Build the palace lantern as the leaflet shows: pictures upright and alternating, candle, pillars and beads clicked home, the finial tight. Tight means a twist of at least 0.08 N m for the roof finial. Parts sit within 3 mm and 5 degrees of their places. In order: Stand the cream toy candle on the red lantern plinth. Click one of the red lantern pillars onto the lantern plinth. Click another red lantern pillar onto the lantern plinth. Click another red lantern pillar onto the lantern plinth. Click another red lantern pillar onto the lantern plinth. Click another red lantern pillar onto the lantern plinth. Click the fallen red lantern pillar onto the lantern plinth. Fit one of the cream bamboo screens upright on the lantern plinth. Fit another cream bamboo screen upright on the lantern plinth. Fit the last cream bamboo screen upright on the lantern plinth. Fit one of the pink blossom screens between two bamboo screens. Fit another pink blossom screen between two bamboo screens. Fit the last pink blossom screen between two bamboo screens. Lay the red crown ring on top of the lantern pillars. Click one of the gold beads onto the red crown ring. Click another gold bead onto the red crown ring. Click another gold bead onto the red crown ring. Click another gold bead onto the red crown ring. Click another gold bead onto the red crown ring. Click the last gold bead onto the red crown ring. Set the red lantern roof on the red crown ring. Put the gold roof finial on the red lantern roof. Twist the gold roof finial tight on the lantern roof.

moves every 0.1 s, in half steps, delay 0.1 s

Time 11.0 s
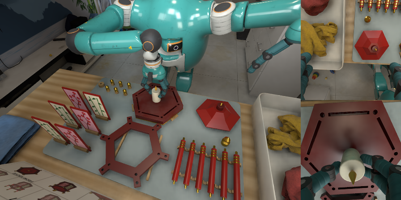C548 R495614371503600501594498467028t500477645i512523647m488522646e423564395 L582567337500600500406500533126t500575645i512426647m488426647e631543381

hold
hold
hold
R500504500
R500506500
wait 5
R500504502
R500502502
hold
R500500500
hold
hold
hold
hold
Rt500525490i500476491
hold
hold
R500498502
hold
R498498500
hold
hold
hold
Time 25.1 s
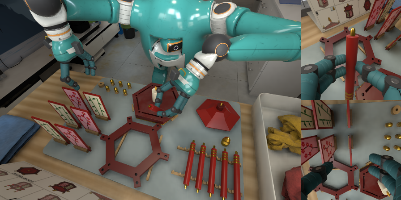C548 R435576354500600500532500595060t500461645i512538647m488538647e401540416 L498591331430564468453493588011t500515644i512486646m488486646e613560361

L498494508496506508500
hold
L500500500500502502500
hold
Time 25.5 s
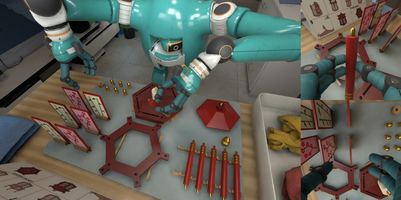C548 R435576354500600500532500595060t500461645i512538647m488538647e401540416 L497590332426559469457493590011t500515644i512486646m488486646e615560362

hold
hold
L498500500
L494498498e492492496
L486494496498502502500
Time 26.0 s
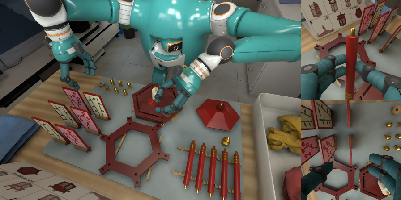C548 R435576354500600500532500595060t500461645i512538647m488538647e401539416 L497590332425559470458493590011t500515644i512486646m488486646e615560362

L480492494496502504500e486490492
L474490492496504506500e486484492
L470486492496506508500e484480492
L466484494494508510500e484478492
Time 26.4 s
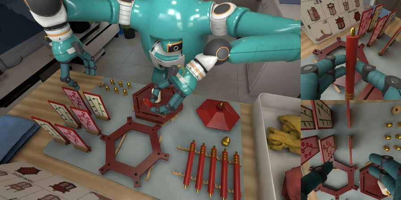C548 R435576354500600500532500595060t500461645i512538647m488538647e401539417 L492588331422556470460493591011t500515644i512486646m488486646e611557360

L468488496494510510500e482474492
Re500504500 L470488498494510510500e482470494
L474486500494510510500e484466498
L478486504496510508500e484462500
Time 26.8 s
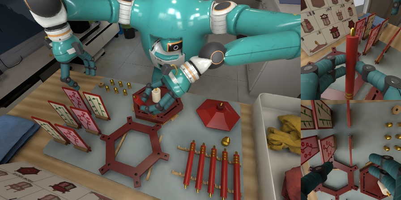C548 R435577354500600500532500595060t500461645i512538647m488538647e401539416 L485585330417548474467495594011t500515644i512486646m488486646e607551359

L480490504496510508500e486458502
L484494504498510508500e484458502
R500498500 L486492506498510506500e484454504
L488496506498508504500e480452506
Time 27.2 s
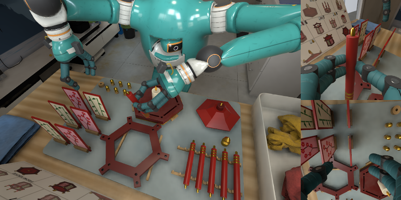C548 R435576354500600500532500595060t500461645i512538647m488538647e401539417 L481583331412543478474495596011t500515644i512486646m488486646e605544359

L490500506498508504500e478454508
L492492504496508506500e480454508
L492492508496510508500
L490494512498512508500e486484500
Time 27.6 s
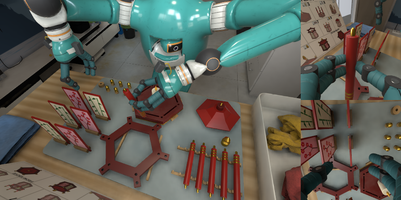C548 R435576354500600500532500595060t500461645i512538647m488538647e401539416 L479582332410539483480496598011t500515644i512486646m488486646e600534360

L490498516498514508500e494506496
L490498522498520510500e500518492
L492498530498528514500e504530488
L498502540498534518500
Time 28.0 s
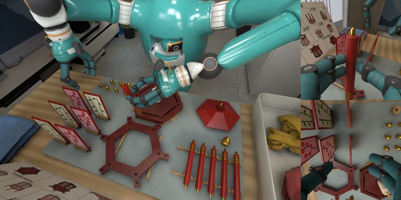C548 R435576354500600500532500595060t500461645i512538647m488538647e401539417 L477580337405532495494497600011t500515644i512486646m488486646e599535359

L506510544498536518500
L512510542498534516500
L514508538500530514500
L516508530502524512500
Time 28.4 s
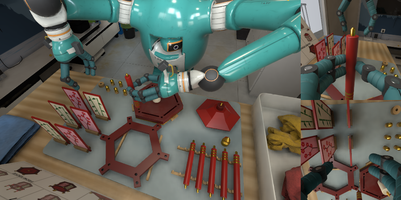C548 R435576354500600500532500595060t500461645i512538647m488538647e401539417 L478582346404520519520499598011t500515644i512486646m488486646e599541357

L516510524502520510500e496508496
L516508518500516508500
L512506514500512506500
L510504510500508504500
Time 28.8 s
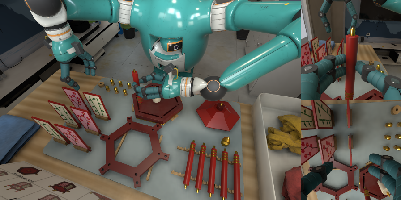C548 R435576354500600500532500595060t500461645i512538647m488538647e401539417 L482583352406513533533500594011t500515644i512486646m488486646e599543357

L504502506502506502500
hold
hold
hold
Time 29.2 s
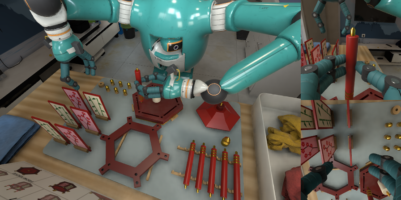C548 R435576354500600500532500595060t500461645i512538647m488538647e401539417 L483584353407512536536500593011t500515644i512486646m488486646e599543356

L496502510498508500500
L490506520498516500500
L484510530500524498500
L480512538500530498500
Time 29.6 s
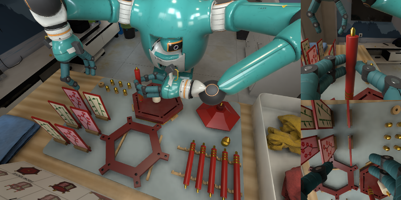C548 R435576354500600500532500595060t500461645i512538647m488538647e401539417 L482584355410512541542501591011t500515644i512486646m488486646e596543355

L478512544500534500500e438496485
L480514546500536500500
L478512544500534500500
L478512544500534500500e430502491
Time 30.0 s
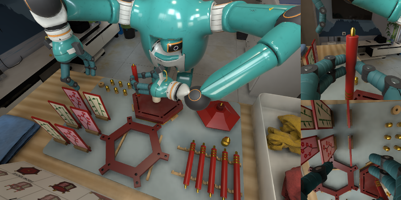C548 R435577354500600501532499595060t500461645i512538647m488538647e401540416 L478587364422513562562500578011t500515644i512486646m488486646e584543352

L478516544500534498500
L478516540500532500500e428504497
L484522530500520500500
L492532520500508500500
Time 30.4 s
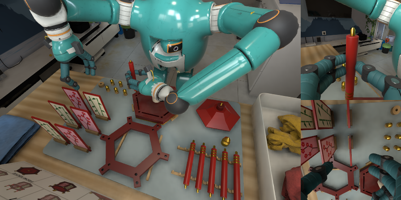C548 R435576354500600500532500595060t500461645i512538647m488538647e401540416 L474590374440513579580500560011t500515644i512486646m488486646e569544350

L498534512
L498528508
L498520506
L498512502
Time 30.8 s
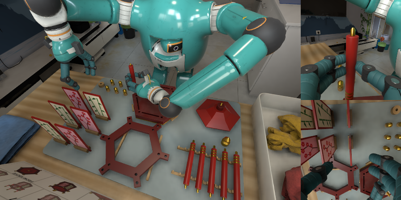C548 R435576354500600500532500595060t500461645i512538647m488538647e401540416 L473597377443513581582500557011t500515644i512486646m488486646e565548350

L498504500
hold
hold
L500500500
L500504500
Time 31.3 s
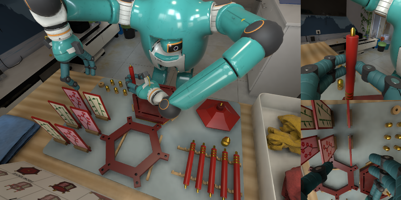C548 R435576354500600500532500595060t500461645i512538647m488538647e401540416 L472598378443513581582500557011t500515644i512486646m488486646e565549350

L500506498
L500508498
L500508500
L500510500e494502500
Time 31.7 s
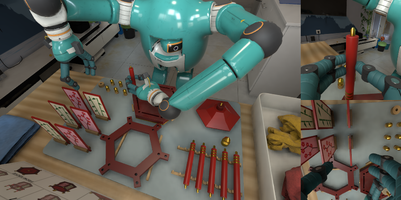C548 R435576354500600500532500595060t500461645i512538647m488538647e401540416 L472600378443513581582500557011t500515644i512486646m488486646e564550349

L500510500e490494502
L500510500
L500510500
L500508500e494502500
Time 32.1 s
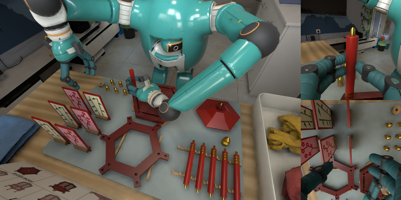C548 R435576354500600500532500595060t500461645i512538647m488538647e401540416 L472602377443513581582500558011t500515644i512486646m488486646e563550350

L500508500
L500508500
hold
L500508500
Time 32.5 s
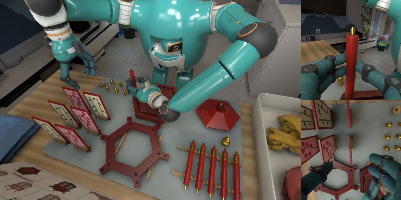C548 R435576354500600500532500595060t500461645i512538647m488538647e401539416 L472603378443512581582500557011t500515644i512486646m488486646e562550349

hold
L500500500500500500500
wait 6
L498498500
hold
hold
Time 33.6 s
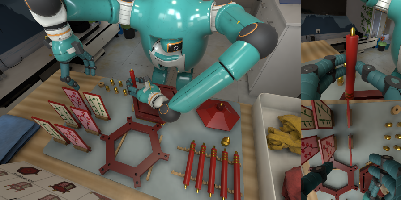C548 R435576354500600500532500595060t500461645i512538647m488538647e401539416 L472603377443513581582500557012t500515645i512486646m488486646e562550349

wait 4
Lt500487495i500511496m500511496
Lt500499500i500501500m500501500
Lt500501500i500499500m500499500
Lt500502500i500497500m500497500
Lt500503500i500496500m500496500
L500500502500500498500t500503500i500496500m500496500
Lt500503499
Li500498500m500498500
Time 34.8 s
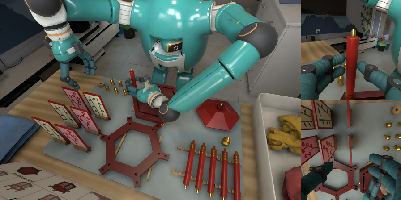C548 R435576354500600500532500595060t500461645i512538647m488538647e401539417 L472603378443513581582500557020t500519645i512482646m488482646e562550350

Lt500501500i500498500m500498500
Lt500501501m500498500
L502496496t500501501
L506490492i500499500
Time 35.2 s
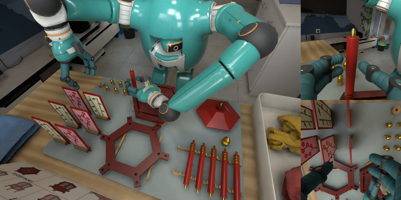C548 R435576354500600500532500595060t500461645i512538647m488538647e401539416 L472603378443513581582500557025t500522645i512479646m488479646e562550350

L510482486
L514474480
L518470472500494500500
L522470466500484500500
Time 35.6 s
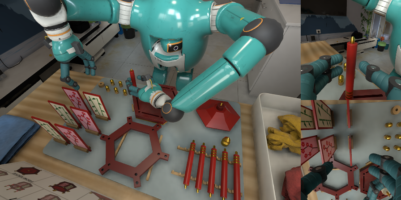C548 R435576354500600500532500595060t500461645i512538647m488538647e401539416 L475598374443513581582500558026t500522645i512479646m488479646e564548350

L524468462500476502500
L526464458500470502500
L528464456500468500500
L530466454500468500500
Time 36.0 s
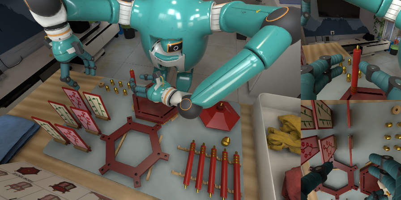C548 R435576354500600500532500595060t500461645i512538647m488538647e401539416 L480590364426513566567500574026t500522645i512479646m488479646e580541352

L526468458500470500500
L524472462502474500500
L518478472502480500500
L510488484500488500500
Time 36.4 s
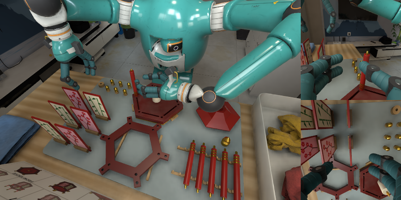C548 R435576354500600500532500595060t500461645i512538647m488538647e401539417 L485584356415512552552500585026t500522645i512479646m488479646e590539355

L504494492500494500500
hold
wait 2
L500500498
L496500496498496500500
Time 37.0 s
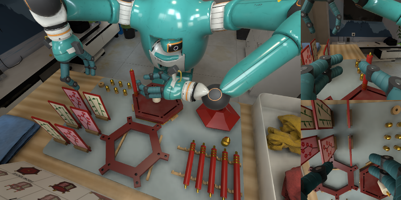C548 R435576354500600500532500595060t500461645i512538647m488538647e401539416 L486583354413512548549500587026t500522645i512479646m488479646e593538356

L490498490498492500500
L484496482498488502500
L478496474498482502500
L472496466498476500500
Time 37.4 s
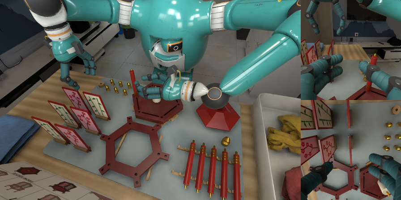C548 R435576354500600500532500595060t500461645i512538647m488538647e401539416 L484583352411512544544501590026t500522645i512479646m488479646e593538356

L472496458498472500500e508514498
L472496452498470498500
L473496444498466496500e512520498
L477494440498462494500
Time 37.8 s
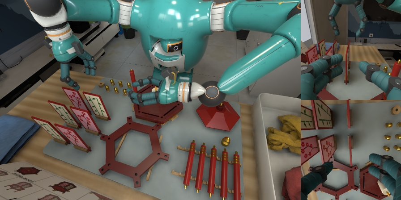C548 R435576354500600500532500595060t500461645i512538647m488538647e401540416 L476582341404514523523502597026t500522645i512479646m488479646e594541355

L485498436500458492500
L493502434502458490500
L503508436506458486500
L513510438508458482500
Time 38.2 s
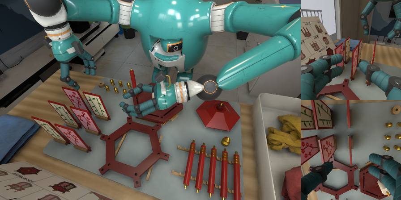C548 R435576354500600500532500595060t500461645i512538647m488538647e401540416 L474582327402520493493501600026t500522645i512479646m488479646e597545355

L523514442510460480500
L533520450510462478500
L542522460512466474500e520526502
L550524467514468472500e520522504
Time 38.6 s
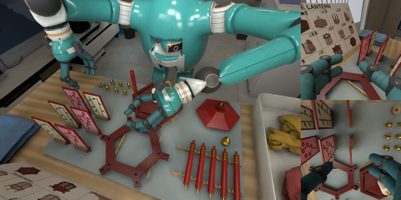C548 R435576354500600500532500595060t500461645i512538647m488538647e401539417 L480586315412536468465497594026t500522645i512479646m488479646e601551356

L552526479516472472500e516518502
L556532489518476472500e514518502
Re500500500 L558522497516480472500e516514506
L558524505516484472500e512514504
